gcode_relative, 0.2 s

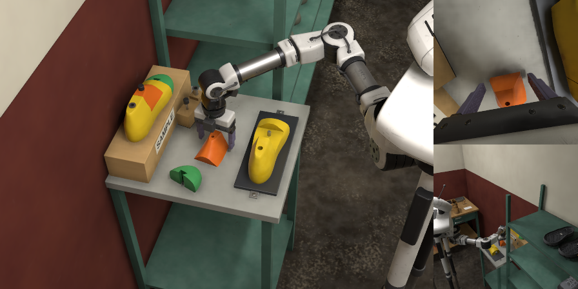R 753 48 29, 0 0 -100, -99 -15 0, 90. Base. Camera -35 1023 1402, 42 -52 -74, -81 -58 -5

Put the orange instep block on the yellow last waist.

G91 G1 X0.1 Y-0.1 Z-8.8 A0.0 B0.0 C-0.2 S90.0
